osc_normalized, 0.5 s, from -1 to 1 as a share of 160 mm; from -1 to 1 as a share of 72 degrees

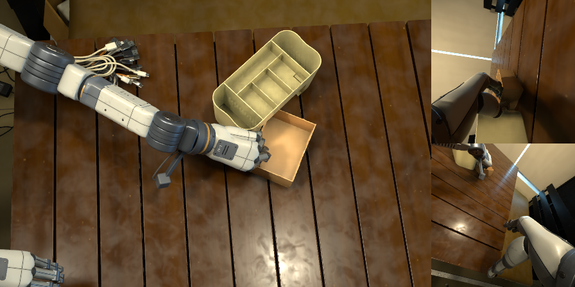R 550 -39 131, 0 0 -100, 79 62 0, 96, tips 15 -12 123, 21 106 124, 4 106 125, -13 107 122, -28 104 102. L 693 425 41, 6 64 -77, -98 -11 -16, 3, tips 15 -37 124, 24 -55 125, 7 -55 125, -10 -43 56, -22 -42 51. Camera 879 44 1266, -19 26 -95, 76 65 2

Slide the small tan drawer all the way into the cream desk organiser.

[0.000, 0.000, 0.000, 0.000, 0.000, 0.000, -1.00, 0.000, 0.000, 0.000, 0.000, 0.000, 0.000, 0.000, 0.000, 0.000, 0.000, 0.000, 0.000, 0.000, 0.000, 0.000, 0.000, 0.000, 0.000, 0.000, 0.000, 0.000, 0.66, 0.000, 0.027, 0.000, -0.001, -0.030, -0.001, -0.003, -0.039, 0.001, 0.004, 0.002, 0.040, 0.000, 0.013, 0.040]
